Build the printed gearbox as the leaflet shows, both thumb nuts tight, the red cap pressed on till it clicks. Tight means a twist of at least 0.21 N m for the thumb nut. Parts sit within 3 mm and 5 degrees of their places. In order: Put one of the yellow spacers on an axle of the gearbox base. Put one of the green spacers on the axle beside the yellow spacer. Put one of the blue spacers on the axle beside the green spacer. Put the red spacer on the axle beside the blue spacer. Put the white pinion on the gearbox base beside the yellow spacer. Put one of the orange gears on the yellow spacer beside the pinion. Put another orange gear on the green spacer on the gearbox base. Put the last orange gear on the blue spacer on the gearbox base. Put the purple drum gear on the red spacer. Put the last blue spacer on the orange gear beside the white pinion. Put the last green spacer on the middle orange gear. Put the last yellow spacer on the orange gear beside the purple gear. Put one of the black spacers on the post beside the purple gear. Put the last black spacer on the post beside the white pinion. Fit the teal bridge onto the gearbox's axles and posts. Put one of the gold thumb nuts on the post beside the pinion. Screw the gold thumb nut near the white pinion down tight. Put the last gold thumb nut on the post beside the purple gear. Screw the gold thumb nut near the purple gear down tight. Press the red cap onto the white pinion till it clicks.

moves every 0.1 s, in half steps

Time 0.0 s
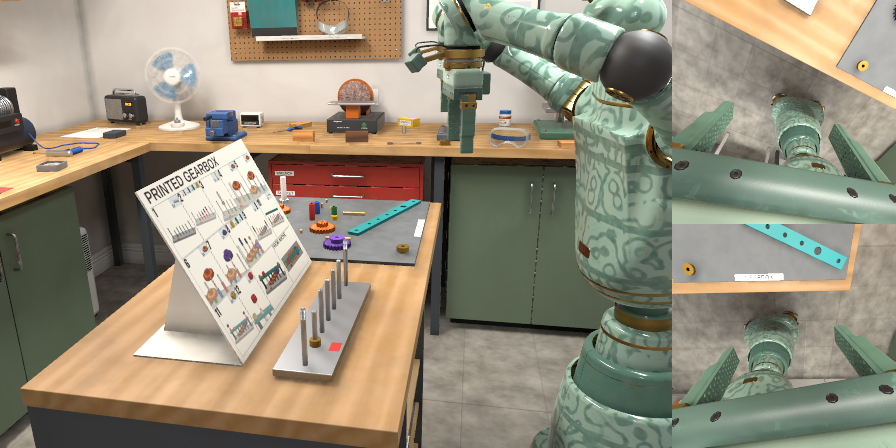C519 R564557616500600500499500600110e602519676 L552555510500600500499500600110e601519460

hold
L501498485
L502498462
R503498499 L504498438
L503500420
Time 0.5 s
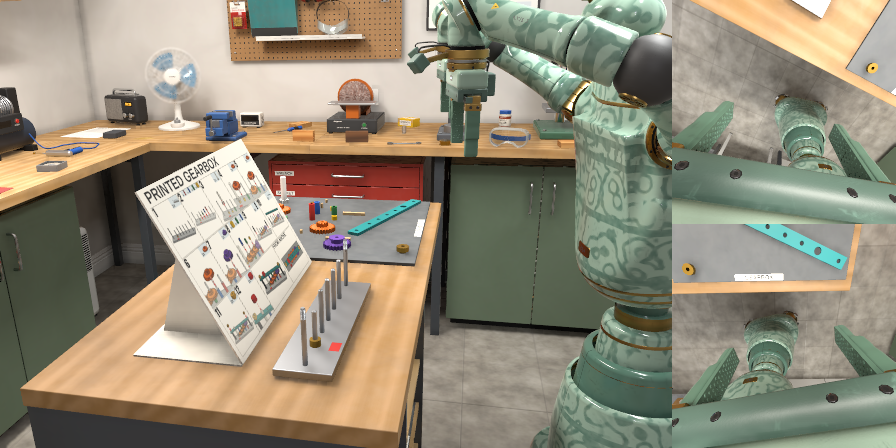C519 R564557616500600500499500600110e602519676 L552555502500600500499500600110e604521456

L502500426
L500500445
L500500470
L500500488
L501498498
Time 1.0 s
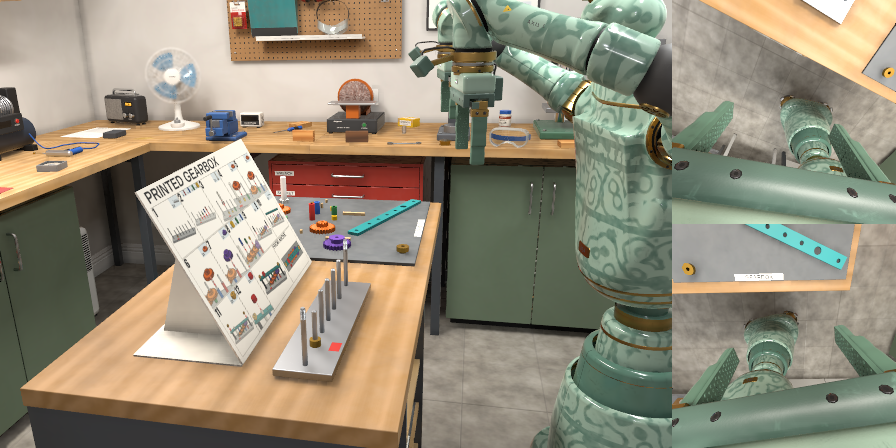C519 R564557616500600500499500600110e602519676 L552555490500600500499500600110e608523451

hold
hold
hold
hold
L502498501
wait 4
R501500498497500501500
R501502494496498500500
R501502489491496500500e501502503
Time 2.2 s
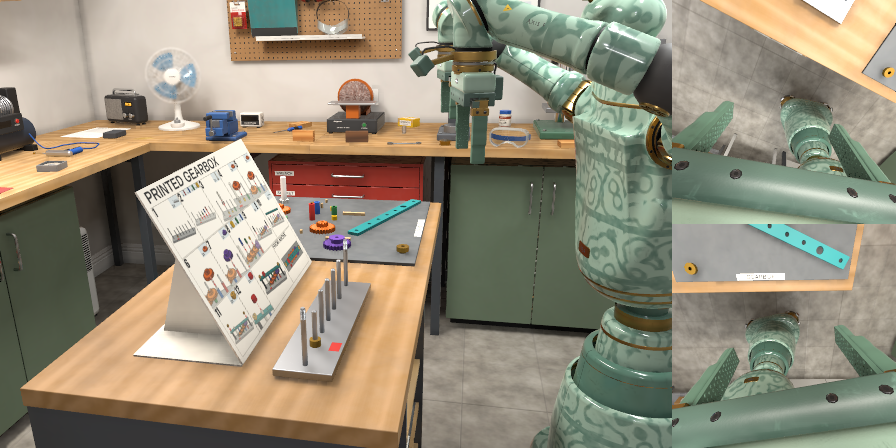C519 R564557615500600498499502600110e602520676 L552555490500600500499500600110e608523451

R501502485487496500500e503504506
R503504481483496498500e502508508
R502504476480494498500e502510508
R502502471476494498500e503512511
R503498465470496497500e506514515
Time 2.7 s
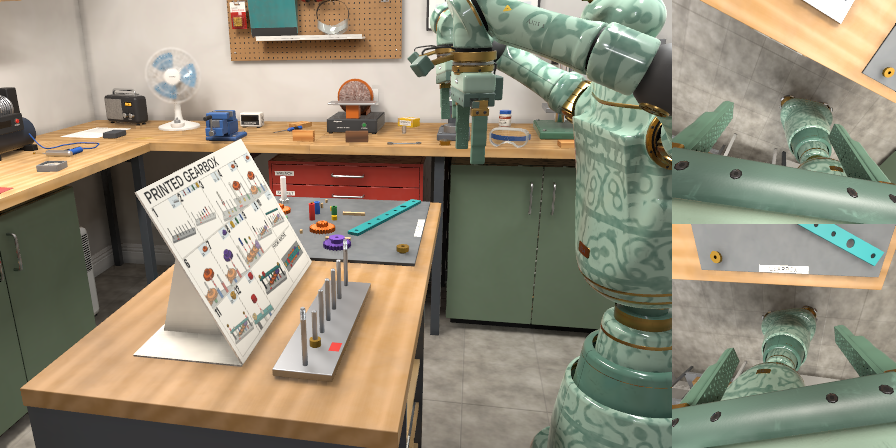C519 R564558609502598482494518598110e602522678 L552555490500600500499500600110e608523451

R504494459465498497500e506514515
R504490455462498498500e507514515
R504484450456500497500e508518518
R504474447451504494500e508520518
R499462447447508494500e508522518
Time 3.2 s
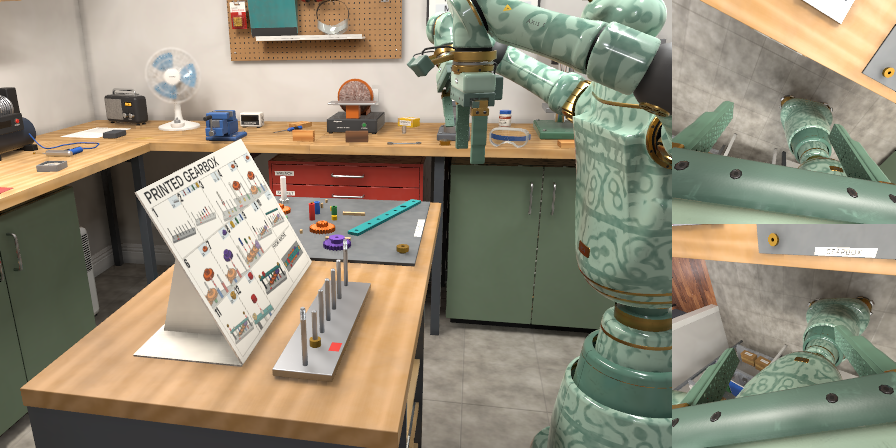C519 R565555597506585447495553585110e604526682 L552555490500600500499500600110e608523451

R494452449445512493500e510522519
R489440453441518491500e514522521
R481428460436524488500e516528525
R470420472433528484500e516530525
R457414488433534481500e521526525
